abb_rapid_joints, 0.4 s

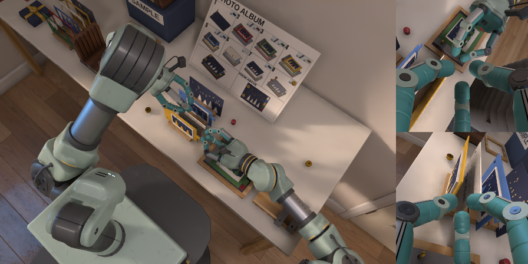R joints 71 41 -87 120 -85 22 -123, 416 54 918, 4 95 -31, 100 -6 -5, 13, tips 0 -14 147, 12 7 146, -12 7 146. L joints 145 -16 143 127 45 103 139, 408 139 1035, 17 -72 -67, -38 -67 63, 19, tips 0 18 147, 15 -9 147, -15 -9 147. Torso joints 282. Base. Camera 84 -161 1802, 33 26 -91, 65 -76 2
T_ROB_R: MoveAbsJ [70.5,41.3,-87.2,119.5,-84.6,21.8,-123.0], vmax, fine, tool0;
T_ROB_R: g_MoveTo 12.6;
T_ROB_R: Set_thumb [0.0,-14.2,146.5];
T_ROB_R: Set_index [12.3,7.3,146.3];
T_ROB_R: Set_middle [-12.3,7.4,146.4];
T_ROB_L: MoveAbsJ [145.0,-16.3,143.0,127.4,44.6,103.4,139.2], vmax, fine, tool0;
T_ROB_L: g_MoveTo 19.3;
T_ROB_L: Set_thumb [0.0,17.7,146.8];
T_ROB_L: Set_index [15.4,-8.8,146.6];
T_ROB_L: Set_middle [-15.3,-8.7,146.7];
Set_torso [282.3];
Set_base [0.0,0.0,0.0];

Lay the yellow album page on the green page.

T_ROB_R: MoveAbsJ [65.4,38.8,-82.2,116.6,-77.5,24.8,-137.6], vmax, fine, tool0;
T_ROB_R: g_MoveTo 12.7;
T_ROB_R: Set_thumb [0.0,-13.9,146.4];
T_ROB_R: Set_index [12.6,7.4,146.4];
T_ROB_R: Set_middle [-12.5,7.6,146.6];
T_ROB_L: MoveAbsJ [145.5,-16.3,142.9,127.2,44.1,103.6,139.7], vmax, fine, tool0;
T_ROB_L: g_MoveTo 19.7;
T_ROB_L: Set_thumb [0.0,17.8,146.9];
T_ROB_L: Set_index [15.6,-9.0,146.8];
T_ROB_L: Set_middle [-15.6,-9.0,146.8];
Set_torso [278.9];
